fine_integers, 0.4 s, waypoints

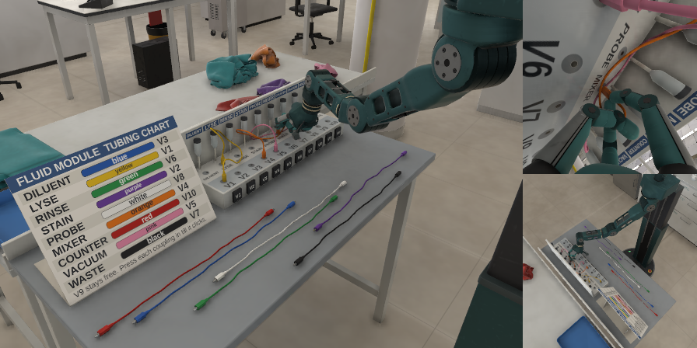R 702 -214 968, 79 3 -62, 62 3 79, 15, tips 0 29 106, 8 4 149, -8 5 149. Base. Camera -168 782 1625, 59 -60 -54, -72 -69 0
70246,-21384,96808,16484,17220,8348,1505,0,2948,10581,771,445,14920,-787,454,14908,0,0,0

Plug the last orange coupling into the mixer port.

69127,-20669,97580,16501,17229,8332,62,0,2951,10527,-248,-151,14260,281,-127,14248,-19,0,3
